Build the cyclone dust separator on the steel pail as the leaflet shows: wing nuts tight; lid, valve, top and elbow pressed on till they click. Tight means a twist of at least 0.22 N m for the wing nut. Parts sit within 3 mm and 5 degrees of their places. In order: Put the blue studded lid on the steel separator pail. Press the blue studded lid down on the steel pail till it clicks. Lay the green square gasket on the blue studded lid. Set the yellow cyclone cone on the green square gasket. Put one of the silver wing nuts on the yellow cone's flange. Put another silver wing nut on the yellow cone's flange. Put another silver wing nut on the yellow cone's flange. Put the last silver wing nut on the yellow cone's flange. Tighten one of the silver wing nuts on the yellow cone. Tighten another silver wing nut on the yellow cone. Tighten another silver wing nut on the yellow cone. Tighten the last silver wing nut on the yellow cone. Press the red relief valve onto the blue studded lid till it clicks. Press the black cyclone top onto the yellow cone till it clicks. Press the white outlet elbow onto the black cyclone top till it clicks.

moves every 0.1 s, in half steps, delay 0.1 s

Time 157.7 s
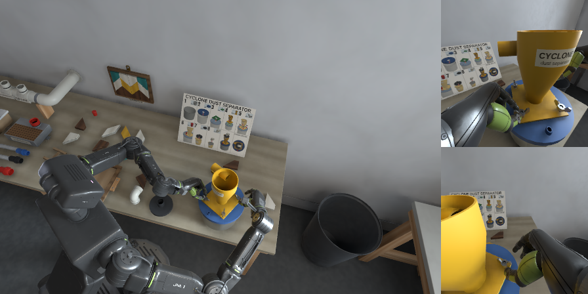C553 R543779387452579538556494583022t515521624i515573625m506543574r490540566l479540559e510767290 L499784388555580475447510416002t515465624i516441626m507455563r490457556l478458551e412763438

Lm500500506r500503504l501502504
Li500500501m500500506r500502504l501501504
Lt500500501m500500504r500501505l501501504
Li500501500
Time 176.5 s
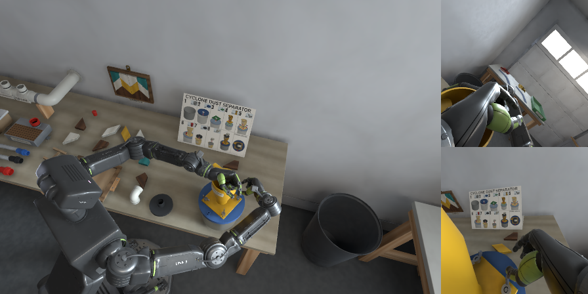C553 R542785403435572524535500594019t513524624i515574625m506544574r490540566l479540559e511761321 L529736367540510409408501460005t515468625i516439626m507457574r490461566l474462560e421754431

Rt500491501
hold
R501500502t501490501 Lr500499501
R500488500t502489501
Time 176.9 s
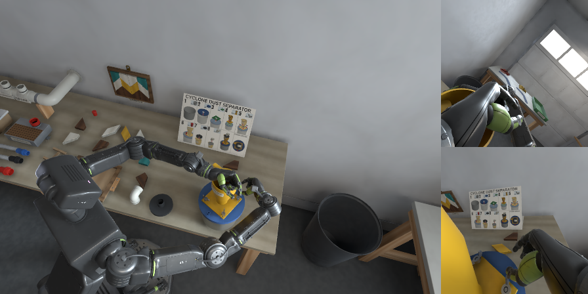C553 R542785403435572524535500594020t512524624i515574625m506544574r490540566l479540559e511761321 L529737366540512409409504460005t515468625i516439626m507457574r490460566l474462560e421753431

R499476498t502488501 Ll501499502
R489474489t503488500 Lr501499501
R478486482t503490500
R480504480t501497500
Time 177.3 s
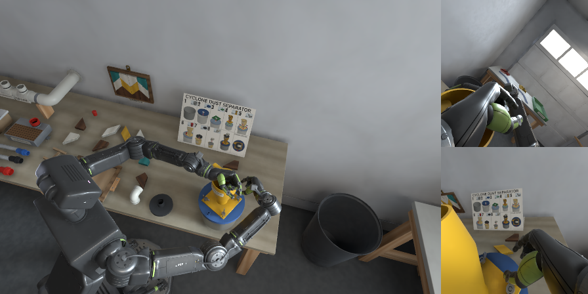C553 R540781401435573524534500594030t515514624i515574625m506544574r490540566l479540559e511761319 L529737366541512409409504460005t515468625i516439626m507457574r490460566l474462560e421753431

R487516490t500505500
R495520497t500507500
R500518503
R507514509t500503500 Ll501498501
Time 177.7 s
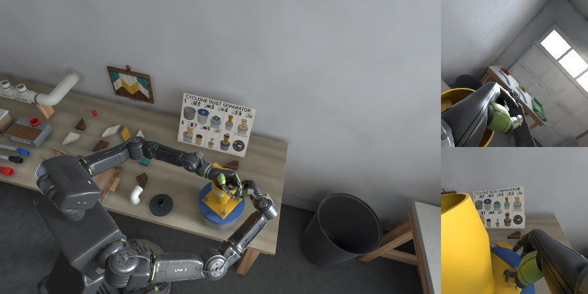C553 R537783398435572524535500594026t515517624i515574625m506544574r490540566l479540559e511766312 L529736367540511409409503460005t515468625i516439626m507457574r490460566l474462561e421754431

R510508515
R512504516
R513502513 Lr500499500
R514502512 Ll500499501
